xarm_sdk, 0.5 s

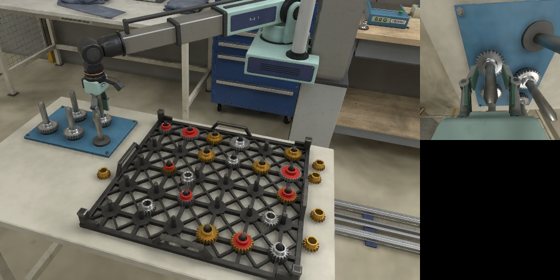R 598 580 68, 0 0 -100, 0 100 0, 49. Base. Camera -51 1482 736, 20 -77 -60, -96 -28 4
arm.set_servo_cartesian([598.3, 580.1, 67.9, 179.8, 0.1, 180.0])
arm.set_gripper_position(432)
base.move(0.0, 0.0, 0.0)

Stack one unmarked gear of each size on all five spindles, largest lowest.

arm.set_servo_cartesian([587.5, 578.5, 162.7, 179.9, 0.0, 180.0])
base.move(-0.2, 0.0, 0.0)
